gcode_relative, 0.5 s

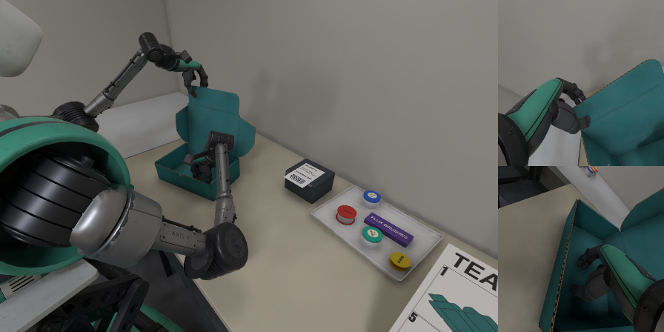R 497 -43 17, 1 0 -100, 27 96 0, 40, tips 15 19 124, 23 73 125, 6 74 125, -10 41 64, -21 39 58. L 640 57 279, 25 -1 -97, -97 0 -25, 32, tips 15 -24 124, 24 -71 125, 6 -71 125, -10 -40 66, -21 -39 59. Base. Camera -36 -558 576, 70 43 -57, 51 -86 -2

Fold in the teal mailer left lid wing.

T1 G91 G1 X0.0 Y0.0 Z0.0 A0.0 B0.0 C0.0 S40.9
T2 G91 G1 X-5.5 Y0.4 Z-0.9 A0.0 B-3.9 C0.0 S16.5
T2 M100 (thumb) 0.0 -5.3 0.2
T2 M100 (index) 0.0 5.3 0.0
T2 M100 (middle) 0.0 7.5 0.1
